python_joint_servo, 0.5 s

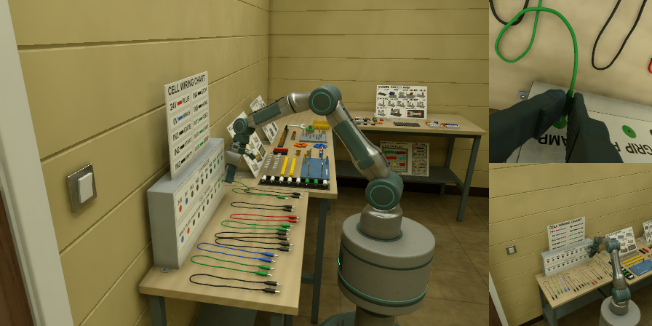R joints 9 32 86 18 51 -28, 680 -43 92, 22 21 -95, -17 97 17, 8. Torso joints 28. Base. Camera 124 1365 716, 30 -89 -34, -95 -32 0
arm.servo_j([0.158, 0.566, 1.504, 0.313, 0.898, -0.481])
arm.gripper.move(0.008)
torso.move(0.028)
base.move(0.000, 0.000, 0.000)

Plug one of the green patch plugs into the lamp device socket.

arm.servo_j([0.152, 0.604, 1.444, 0.308, 0.916, -0.467])
arm.gripper.move(0.006)
